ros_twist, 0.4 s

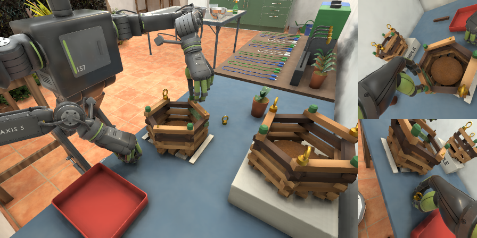R 393 -150 16, 0 0 -100, 76 65 0, 9, tips 14 34 124, 23 57 125, 6 59 125, -10 43 56, -22 41 51. L 485 105 147, -1 0 -100, -83 56 0, 34, tips 15 -22 124, 24 -71 125, 6 -71 125, -10 -40 66, -21 -39 59. Base. Camera 758 -377 482, -46 64 -62, 83 56 -3

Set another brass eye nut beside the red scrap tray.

right_twist: {linear: {x: 0.000, y: 0.001, z: -0.004}, angular: {x: 0.00, y: 0.00, z: 0.00}}
right_gripper: {position: 0.000}
right_thumb: {thumb_x: 0.000, thumb_y: 0.000, thumb_z: 0.000}
right_index: {index_x: 0.000, index_y: 0.000, index_z: 0.000}
right_middle: {middle_x: 0.000, middle_y: 0.000, middle_z: 0.000}
right_ring: {ring_x: 0.000, ring_y: 0.000, ring_z: 0.000}
right_little: {little_x: 0.000, little_y: 0.000, little_z: 0.000}
left_twist: {linear: {x: 0.003, y: -0.001, z: 0.015}, angular: {x: 0.00, y: 0.00, z: 0.00}}
left_gripper: {position: 0.033}
left_thumb: {thumb_x: 0.000, thumb_y: 0.000, thumb_z: 0.000}
left_index: {index_x: 0.000, index_y: 0.000, index_z: 0.000}
left_middle: {middle_x: 0.000, middle_y: 0.000, middle_z: 0.000}
left_ring: {ring_x: 0.000, ring_y: 0.000, ring_z: 0.000}
left_little: {little_x: 0.000, little_y: 0.000, little_z: 0.000}
cmd_vel: {linear: {x: 0.000, y: 0.000}, angular: {z: 0.000}}
